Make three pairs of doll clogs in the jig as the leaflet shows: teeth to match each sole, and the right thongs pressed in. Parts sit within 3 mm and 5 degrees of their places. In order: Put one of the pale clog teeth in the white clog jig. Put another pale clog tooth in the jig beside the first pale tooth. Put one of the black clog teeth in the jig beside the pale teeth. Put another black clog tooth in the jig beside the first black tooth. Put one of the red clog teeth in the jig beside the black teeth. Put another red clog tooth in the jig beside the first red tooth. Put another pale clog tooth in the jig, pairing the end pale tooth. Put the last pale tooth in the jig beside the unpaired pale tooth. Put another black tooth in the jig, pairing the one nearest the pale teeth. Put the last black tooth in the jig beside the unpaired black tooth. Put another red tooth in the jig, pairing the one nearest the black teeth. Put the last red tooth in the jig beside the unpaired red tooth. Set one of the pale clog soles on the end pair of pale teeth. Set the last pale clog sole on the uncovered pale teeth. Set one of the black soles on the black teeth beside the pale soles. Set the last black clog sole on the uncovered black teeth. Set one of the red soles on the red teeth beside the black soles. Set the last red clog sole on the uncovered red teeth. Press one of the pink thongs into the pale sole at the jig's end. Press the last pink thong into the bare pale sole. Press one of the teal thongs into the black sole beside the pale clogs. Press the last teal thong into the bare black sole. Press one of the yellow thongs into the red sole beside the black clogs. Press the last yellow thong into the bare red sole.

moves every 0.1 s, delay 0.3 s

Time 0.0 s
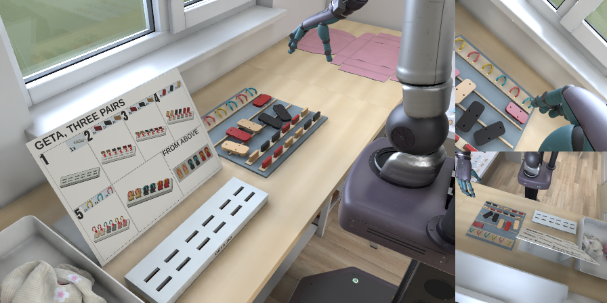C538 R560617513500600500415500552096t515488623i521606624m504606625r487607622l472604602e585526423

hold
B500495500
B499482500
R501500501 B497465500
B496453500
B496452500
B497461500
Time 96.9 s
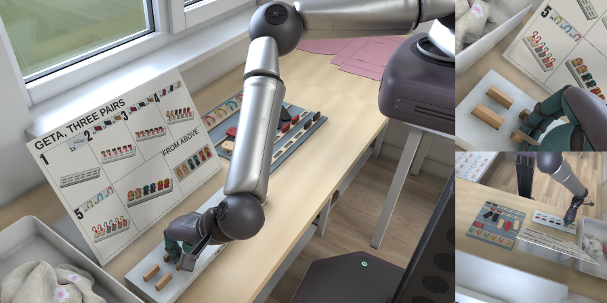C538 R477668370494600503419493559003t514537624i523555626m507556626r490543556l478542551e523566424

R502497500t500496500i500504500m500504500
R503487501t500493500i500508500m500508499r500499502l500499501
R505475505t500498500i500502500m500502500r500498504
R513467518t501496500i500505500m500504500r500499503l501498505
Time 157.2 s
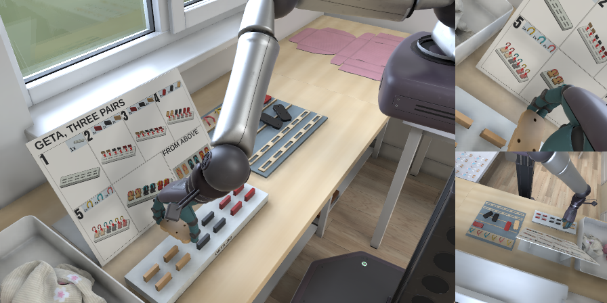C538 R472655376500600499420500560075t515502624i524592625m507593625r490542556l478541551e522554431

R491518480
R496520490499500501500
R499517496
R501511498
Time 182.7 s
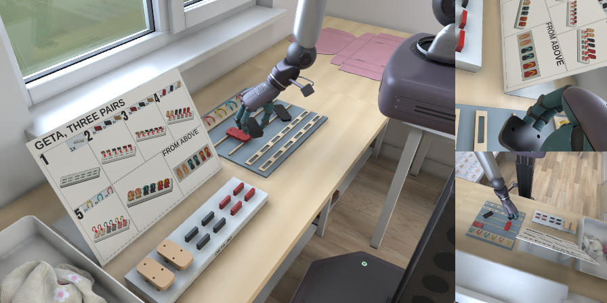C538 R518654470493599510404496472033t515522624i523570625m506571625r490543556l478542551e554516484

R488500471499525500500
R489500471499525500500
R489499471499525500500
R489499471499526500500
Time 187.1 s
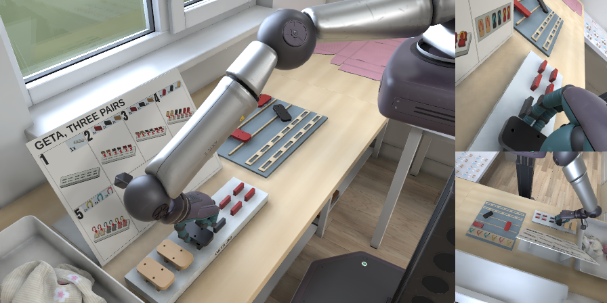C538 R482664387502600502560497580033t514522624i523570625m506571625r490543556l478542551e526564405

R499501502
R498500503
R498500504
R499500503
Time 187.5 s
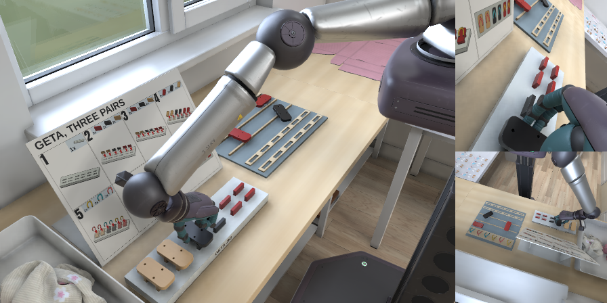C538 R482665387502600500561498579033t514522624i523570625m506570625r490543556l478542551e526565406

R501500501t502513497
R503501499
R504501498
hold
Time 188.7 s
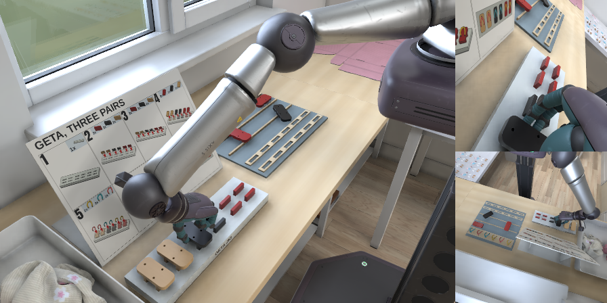C538 R482666387502600501561498579034t515522624i524571625m506571625r490543556l478542551e526565406

R504475506500503501500t501500500i500501500m500501500
R511467519501506502500t500495500i500507500m500506500r500498504l500498503
R519467535501509503500i500506500l500499503
R527477551501509503500r500498507l500499504e494449550
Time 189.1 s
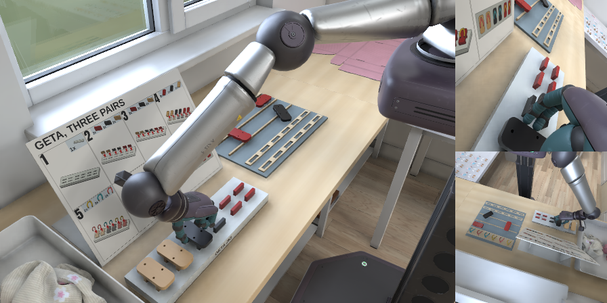C538 R482663388502600501562498578041t515518624i524574625m506574625r490543556l478542551e525562407

R532488560501508503500r500500504l500499502e498455551
R535496565501507502500r500500503l501497504
R536498566501507502500r500500502l501498503
R536498567501506502500r500500502l501499503
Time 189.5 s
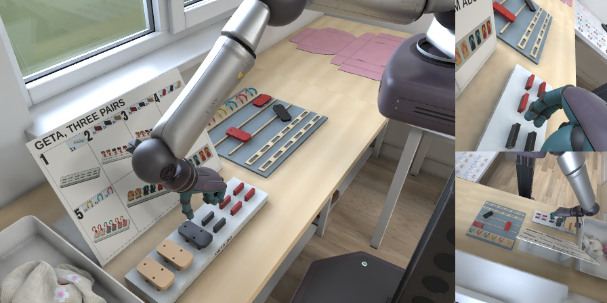C538 R488655402498600502569500572051t515514624i524580625m506580625r490541562l478541555e523546422

R536498567501506502500r500500502
R536499567501506501500r500500502l500500502
R535499566501506501500
R535499566501506502500r500499501l500501501e516479539
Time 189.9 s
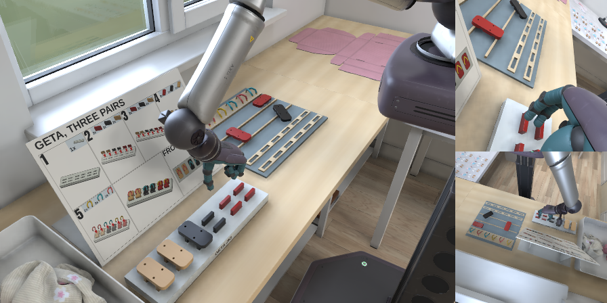C538 R498654420496600503573501568051t515513624i524580625m506580625r490541564l479538558e524537435

R536499566501506502500
R536499567501507502500
R536499567501506502500
R536499566501506502500
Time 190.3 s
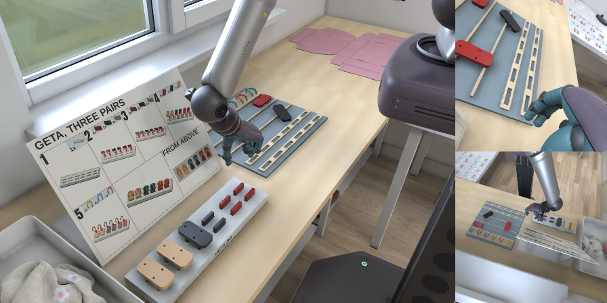C538 R509654442494600504578502563052t515513624i524580625m506580625r490540566l478539559e528530450

R536499566501506502500
R536499566501506502500
R535499566501507502500
R535499567501506502500e524492531
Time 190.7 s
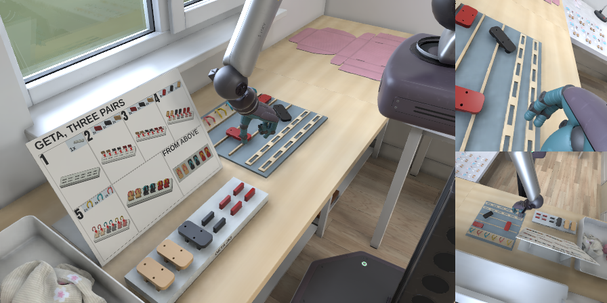C538 R520654464492600505582504557052t515513624i524580625m506580625r490540566l478539560e535524462

R534499567501506502500
R535499567501506502500
R535500566501506502500
R534501564501506502500
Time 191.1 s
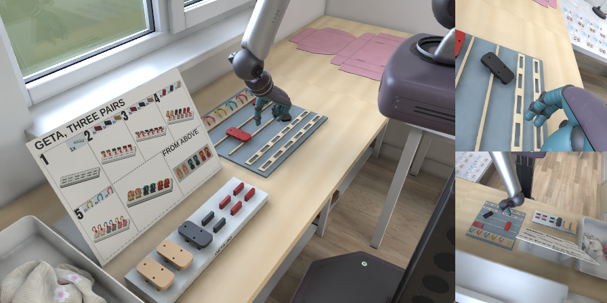C538 R531654486490599507586505551052t515513624i524580625m506580625r490540566l478539560e543520474

R531504560502506502500
R524511548502507502500
R515518535502507502500
R507524520
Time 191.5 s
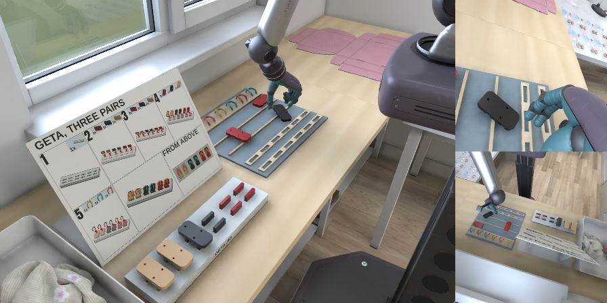C538 R543655510488599509589507545052t515513624i524580625m506580625r490540566l478539560e555519486

R502525511501503501500
R500518505
hold
hold
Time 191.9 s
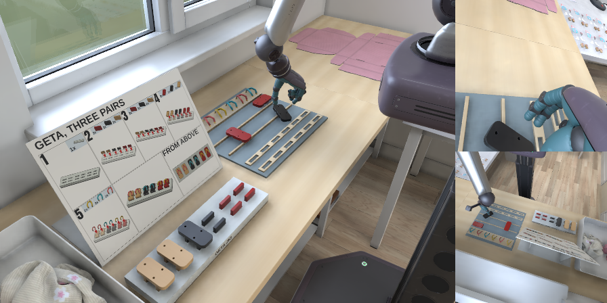C538 R547662520487599511592508539052t515513624i524580625m506580625r490540566l478539560e557526492

hold
hold
R500507501
R499513502499501500500
R499517503
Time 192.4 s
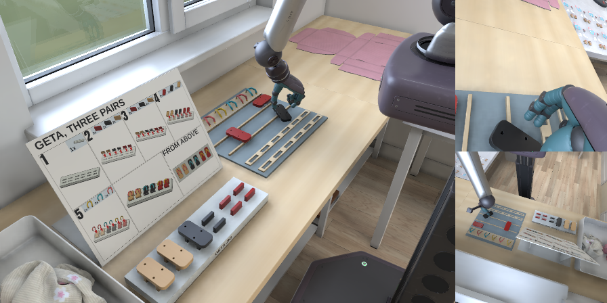C538 R546664520487598511592508539052t515513624i524580625m506580625r490540566l478539560e556528492

R499515502
R500512501
R500510501
hold
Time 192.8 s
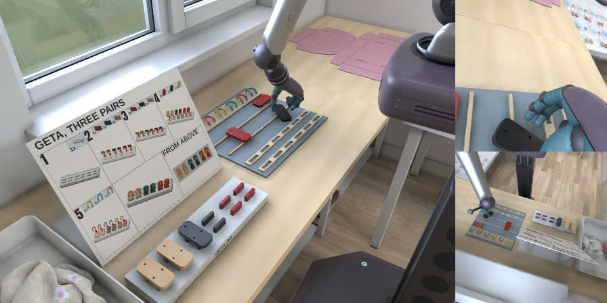C538 R546667521487599511592508538052t515513624i524580625m506580625r490540566l478539560e556532493

hold
R501501500
Rt500505500i500495500m500495500
hold
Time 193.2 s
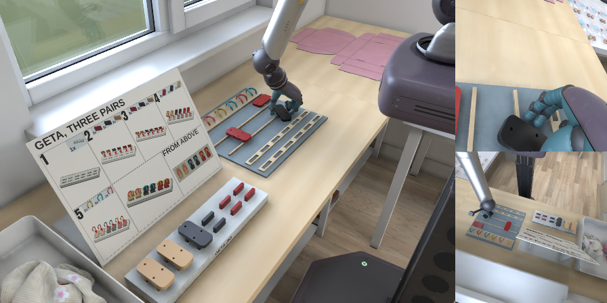C538 R546671522487599510592508538052t515513624i524580625m506580625r490540566l478539560e555535494

Rt500505500i500495500
Rt500504500i500495500m500495500
Rt500504500i500495500
Ri500495500m500495500
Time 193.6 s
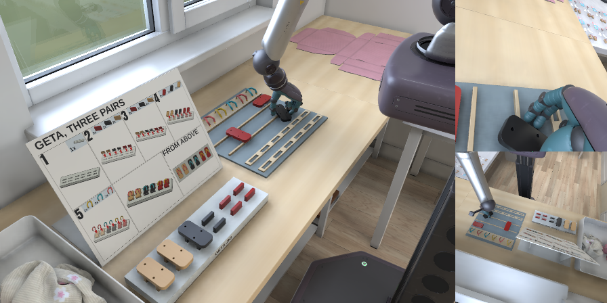C538 R546671522487599510592508538045t515517624i524577626m506577625r490540566l478539560e555536494

Rt500504500i500494500m500495500
Rt500499500i500499500
Rt500504499i500498499m500499499
Rt501510498i499496499m500498499r500500497l501500498
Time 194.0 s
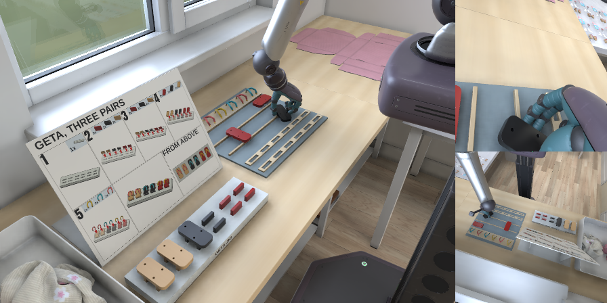C538 R546671522487599510592508538036t515520624i524571626m506572625r490540566l478539560e555536494

Rt501515497i499494498m500497498
Ri499494499m500495499r500500497l501500497
Ri499493499m500494499r500500497
Rr500500497l501500498
Rm500494498r500500497l500500498
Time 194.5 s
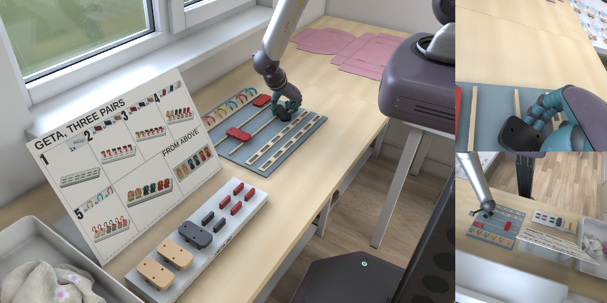C538 R546671522487599510592508538034t515522624i523570625m506571625r490540564l479539558e555536494

Rr500500497l500500498
hold
Ri500493498r500501497l500501498
R500498500
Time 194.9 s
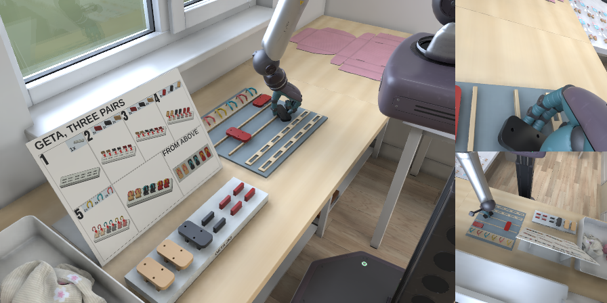C538 R546671522487599510592508538033t515522624i523570626m506571625r490540561l479540555e555536494

R500491500
R500480500r499501499l500501498
R499467495500497499500e503470492
R495455487499493498500e502459486
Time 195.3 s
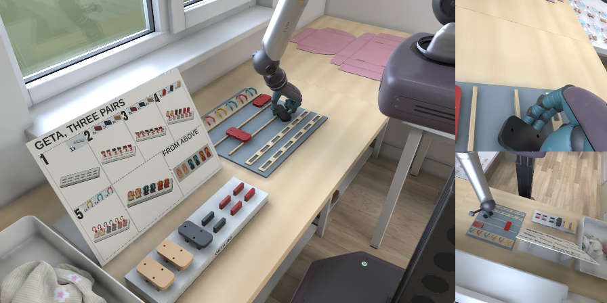C538 R546671522487599510592508538033t515522624i524570625m506570625r490540558l479540553e555536494

R488456473499491497500r500501499l500501499
R480467457499491497500
R474483443499492497500
R471493435499493498500
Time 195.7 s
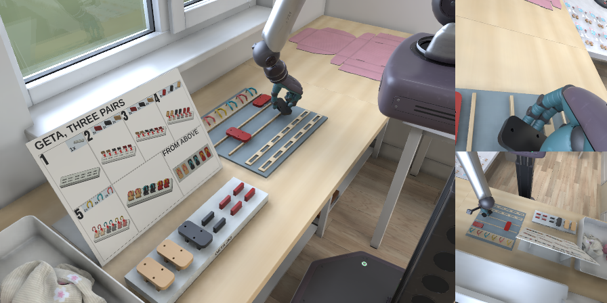C538 R545663521487599510591508540033t515522624i524570625m506570625r490541557l478541551e556528492

R471497434499493498500
R472499434500493498500
R473500434499493498500
R474501434499493498500
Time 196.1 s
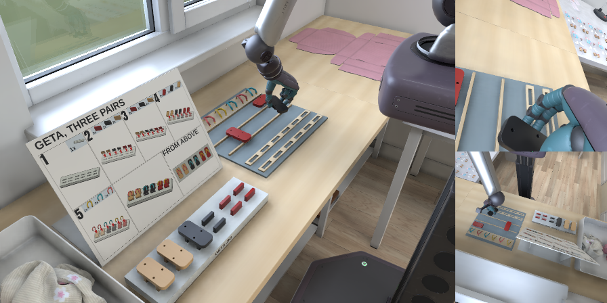C538 R536654502490599508587505550033t515522624i524570625m506570625r490542556l478542551e549520481

R473500434499493498500
R473500434499494498500e475509463
R473499435500494498500e476510462
R473499435500494498500e477512462
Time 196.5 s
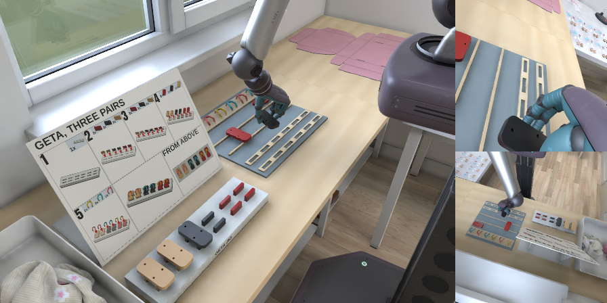C538 R527655480492599506582503556033t515522624i524570625m506570625r490542556l478542551e540522471

R472499436499493498500e479513463
R472500435499493498500e480516462
R472500435499493498500
R472500435499493498500
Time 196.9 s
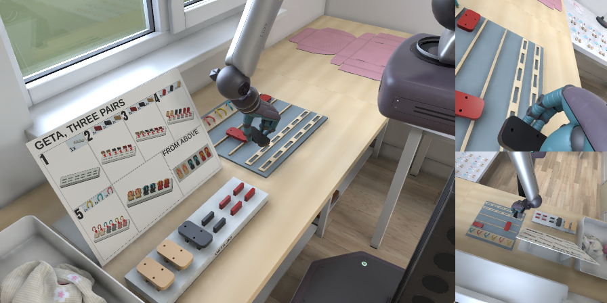C538 R519654461494600506579502561033t515522624i524570625m506570625r490542556l478542551e534524461

R473499435499493498500
R473499435499493498500
R473499435499494499500
R472500435499494499500
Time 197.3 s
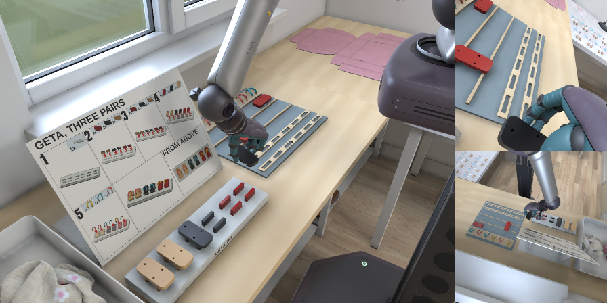C538 R510655440496600505574500567033t515522624i524570625m506570625r490542556l478542551e528529449

R472501438499494499500
R474503441499493498500
R479507451500493498500t502513498r500501500
R485513464500493498500
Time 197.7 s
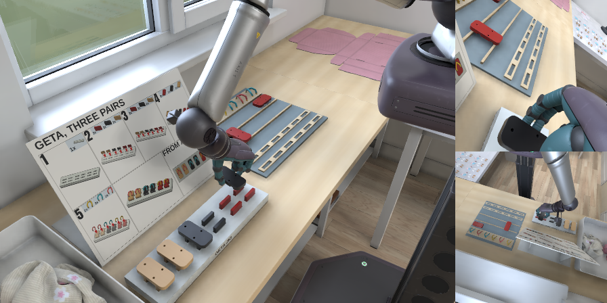C538 R500654418498600503569499573033t515522624i524570625m506570625r490542556l478542551e524536435

R491518479500494499500
R496521490
R499518496499497500500
R500512499
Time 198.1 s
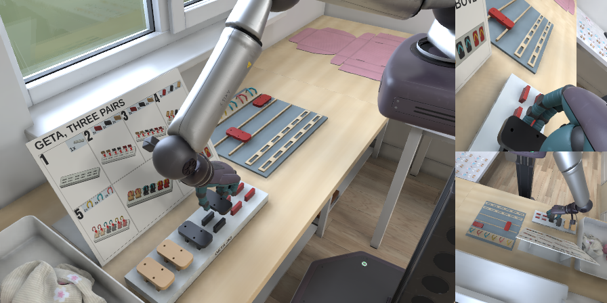C538 R492657400501600503562497578033t516522624i524570625m506570625r490543556l478542551e523548420

hold
hold
hold
hold
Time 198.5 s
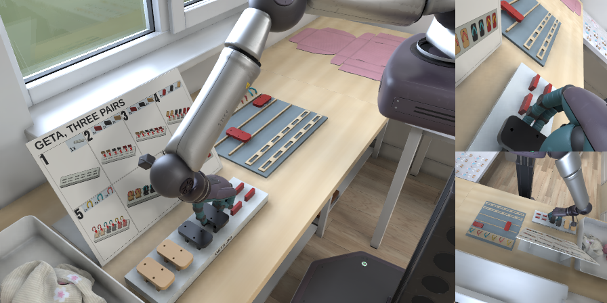C538 R491663398501600503560497580033t516522624i524570625m506570625r490543556l478542551e523553418

R502501502497501500500
R503503503495502499500
R503504503495502499500
R502504502
R500503501
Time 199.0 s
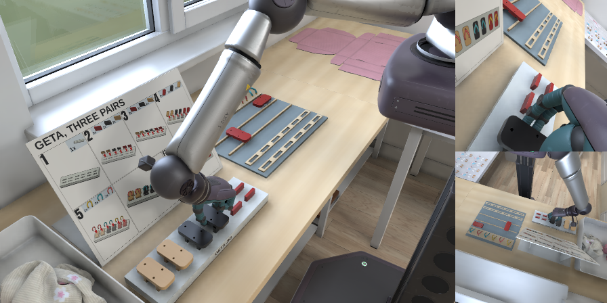C538 R491664398501600501560498580033t516522624i524570625m506570625r490543556l478542551e523553419

R499501501
R498500502
R497501503
R498501502
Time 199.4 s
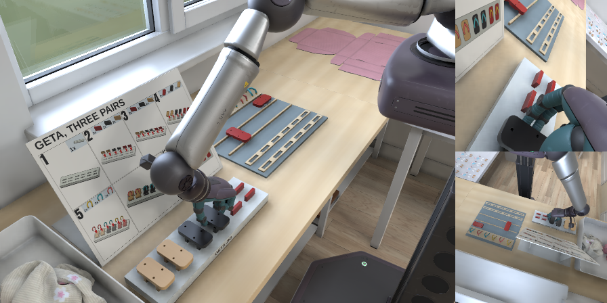C538 R491665399502600498561501579033t516522624i524570625m506570625r490543556l478542551e522554421

R500501501
R503500499500500500500
R504501499
hold
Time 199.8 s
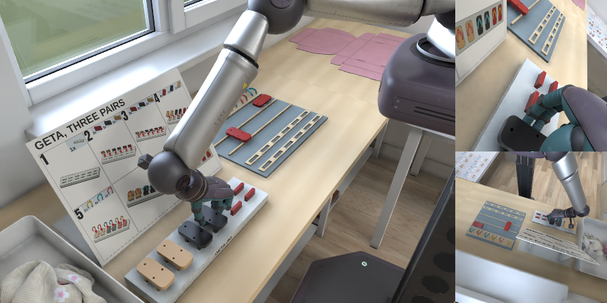C538 R490665399502600498561501579033t515522624i524570625m506570625r490543556l478542551e522554421

hold
hold
hold
Rt500510498i499495499m500496499
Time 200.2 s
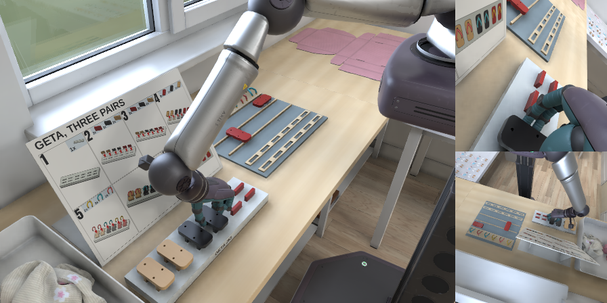C538 R491666399502600498561500579033t516522624i524570625m506570625r490543556l478542551e522554421

R501499500t500503500i500498500m500499500
Rt500499500i500501500m500501500
R501497500t500497500i500503500m500503500e500497495
R502487502500498500500t500496500i500504500m500504500e500488500
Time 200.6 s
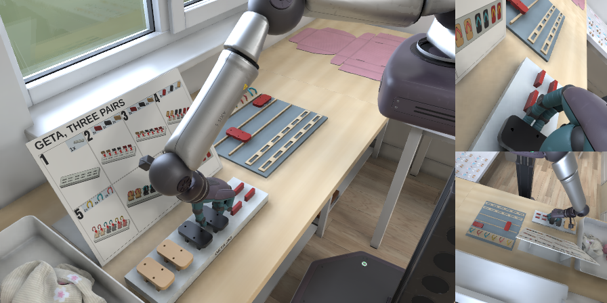C538 R491666399502600498561500579034t516521624i524570625m506570625r490543556l478542551e522554421

R503475505500496500500t501500500i500501500m500501500e500476504
R506468513500489500500t500494500i500507500m500506500r500499502l500499502
R510470522500483500500t500483500i500518500m500518500r500497504l500499503
R514479534500478500500t499474500i500527500m500527500r500498506l501498506
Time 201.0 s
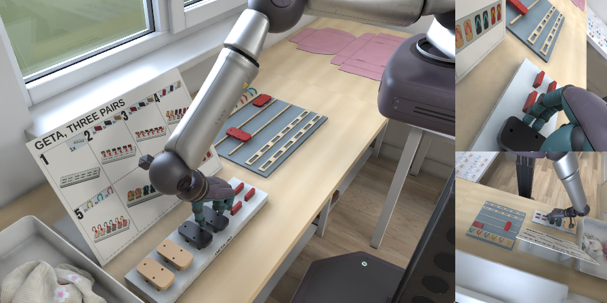C538 R491663399502600498560500580041t516518625i524573625m506574625r490543556l478542551e522551421

R518487544500476501500t500480500r500499504l501499503
R521494551500475501500t500489499r500500502l501497504
R523497554501474500500r500500502l501499503
R524498556501474500500
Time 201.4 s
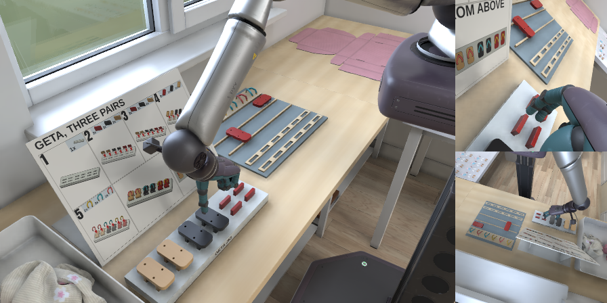C538 R494655407503600498544501590081t515499625i524595626m506595626r490540561l478540555e523541425

R524498556501474500500r500500502
R524498556500475500500r500500502l500500501
R524499556500475500500r500500502l500500501
R524499556500475501500r500500502
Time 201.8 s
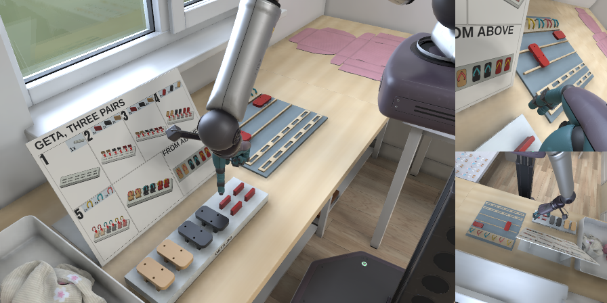C538 R501654427502600499513500599093t515493624i524601625m506601625r490540564l479539558e526528437

R523499556500475501500
R522499556500475501500
R520499555501475500500
R517499555501475500500
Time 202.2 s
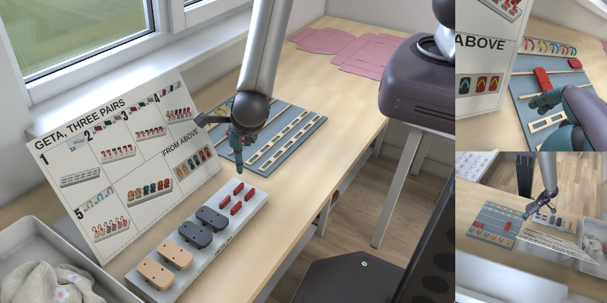C538 R508654443502600500487500599093t515493624i524601625m506601625r490540566l479539559e529522443

R511499554501474500500
R504499556500474500500
R496500557500474501500
R490501556500475501500
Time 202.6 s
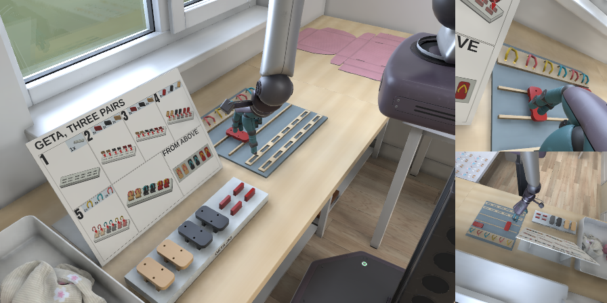C538 R513654461502600501460500592093t515493624i524601625m506601625r490540566l479539559e534517451

R487504551500476501500
R489511540500478501500
R492517528500481501500
R496523516500487501500
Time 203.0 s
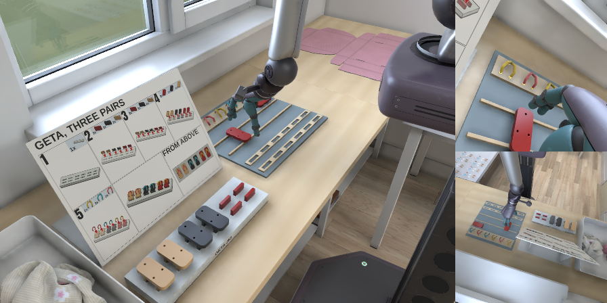C538 R512655479501600501435500576093t515493624i524601625m506601625r490540566l479539559e540516464

R497524508
R499518503500497501500
hold
hold
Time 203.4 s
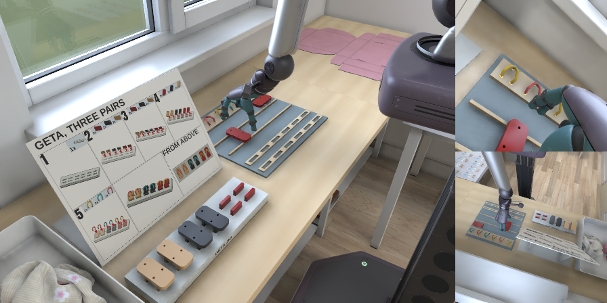C538 R509660489501600501421500561093t515493624i524601625m506601625r490540566l479539559e545521477

R501500500500500500500
hold
hold
hold
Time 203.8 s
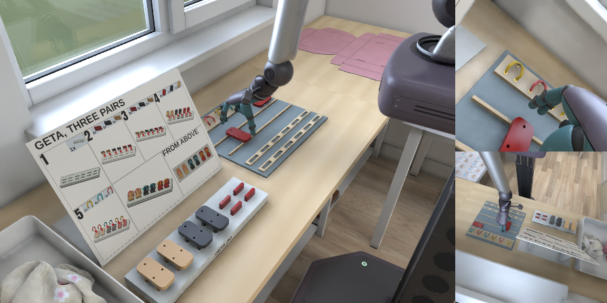C538 R508664489500600501420499560093t515493624i524601625m506601625r490540566l479539559e545526479

R501505500499500500500
R502511500499500501500
R502515500498501501500
R502514500
R501513500
